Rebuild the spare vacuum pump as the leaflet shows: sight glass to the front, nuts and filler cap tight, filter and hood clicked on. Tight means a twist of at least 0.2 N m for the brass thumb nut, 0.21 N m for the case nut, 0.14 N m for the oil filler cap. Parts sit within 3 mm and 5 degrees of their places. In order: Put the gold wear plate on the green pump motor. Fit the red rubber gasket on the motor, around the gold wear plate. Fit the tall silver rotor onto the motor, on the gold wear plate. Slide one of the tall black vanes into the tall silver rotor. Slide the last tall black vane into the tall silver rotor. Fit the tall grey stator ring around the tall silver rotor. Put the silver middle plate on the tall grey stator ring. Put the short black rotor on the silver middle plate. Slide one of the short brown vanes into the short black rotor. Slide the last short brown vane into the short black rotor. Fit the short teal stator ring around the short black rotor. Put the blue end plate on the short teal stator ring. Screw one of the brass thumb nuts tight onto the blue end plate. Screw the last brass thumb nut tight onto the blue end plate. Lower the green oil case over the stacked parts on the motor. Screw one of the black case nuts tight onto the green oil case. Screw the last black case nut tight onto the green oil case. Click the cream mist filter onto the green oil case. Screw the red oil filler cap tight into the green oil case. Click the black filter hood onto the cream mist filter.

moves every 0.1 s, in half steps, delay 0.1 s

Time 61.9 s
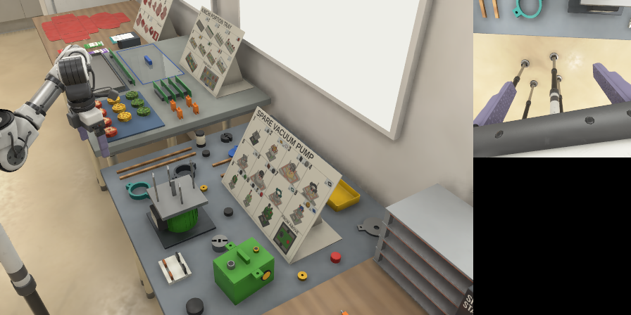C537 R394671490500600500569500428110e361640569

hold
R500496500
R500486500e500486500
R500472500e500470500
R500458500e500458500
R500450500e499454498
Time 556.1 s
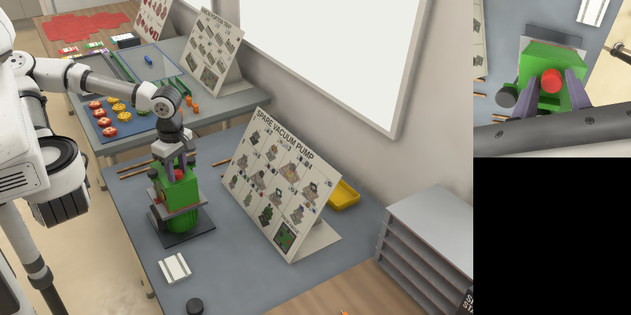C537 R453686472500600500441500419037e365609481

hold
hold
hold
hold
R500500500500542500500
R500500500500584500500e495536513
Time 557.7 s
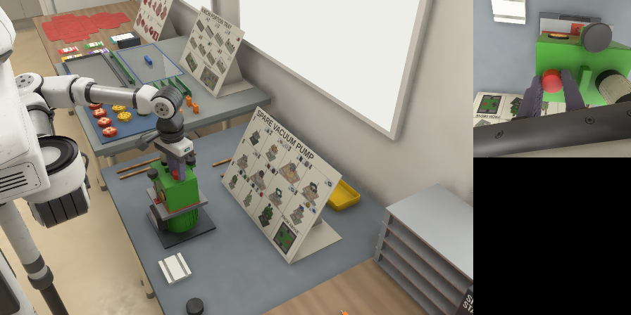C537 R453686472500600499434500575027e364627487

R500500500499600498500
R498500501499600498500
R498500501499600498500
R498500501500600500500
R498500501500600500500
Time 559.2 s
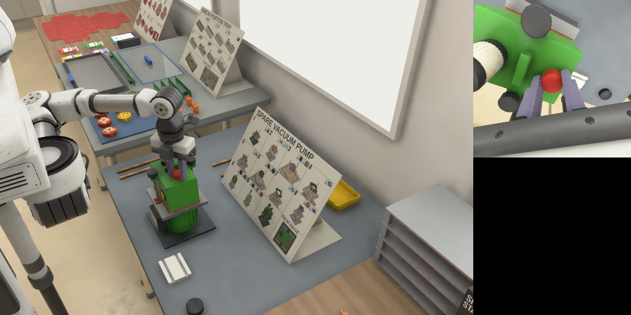C537 R453686472500600500587500450027e365640489

R500500500500600500500e496476498
R500500500500600500500
R500500500499594498500
R500500500499558498500
R500498500500520500500
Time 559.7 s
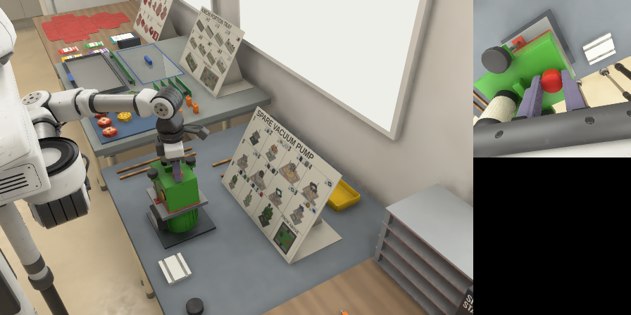C537 R453686472500600499513499401027e365640489

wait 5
R500496500
hold
hold
R500496500500500500514
R500496500500500500510
hold
hold
hold
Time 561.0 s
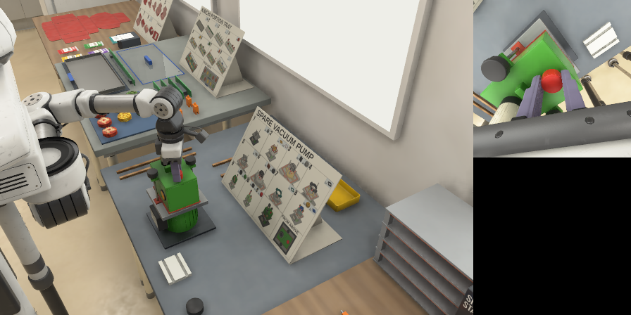C537 R453686472500600499504499400029e365641489

hold
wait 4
R500502500
hold
R500502500
hold
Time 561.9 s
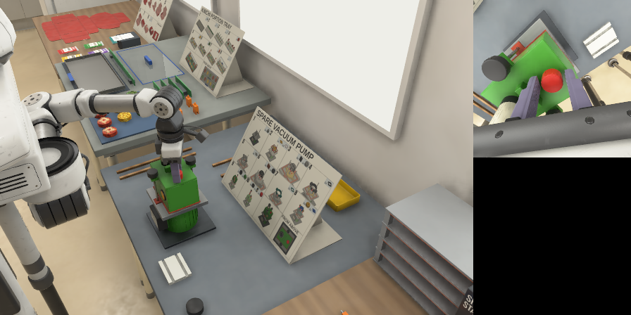C537 R453686472500600499504499400037e365641489

hold
R500500500500456500500
R500500500500412500500
R500500500500394500500
R500500500500394500500
R500500500500394500500
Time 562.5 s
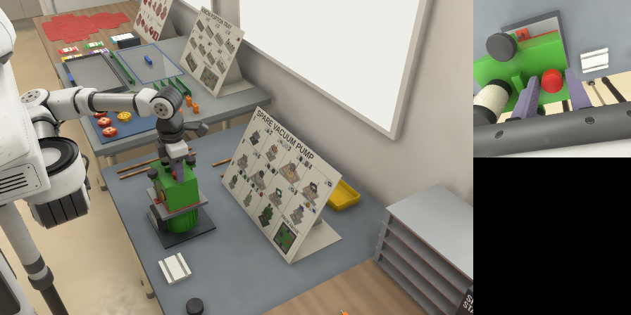C537 R453686472500600500553500415037e365638488

R500500500500392500500
R500500500498392501500
R500498500498392501500
R500498500500394500500
R500500500500394500500
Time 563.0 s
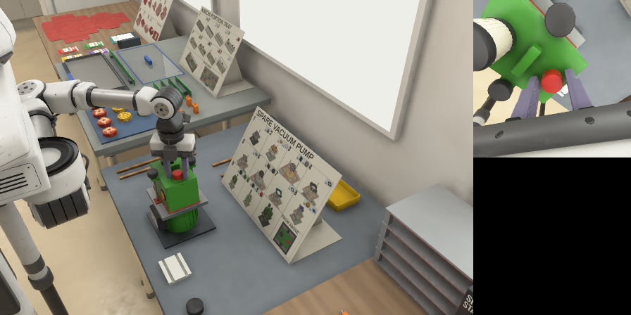C537 R453686472500600499600500500037e364630487

R500500500500392500500
R500500500500392500500
R499500498500394500500
R500500500500394500500
R501500502500394500500
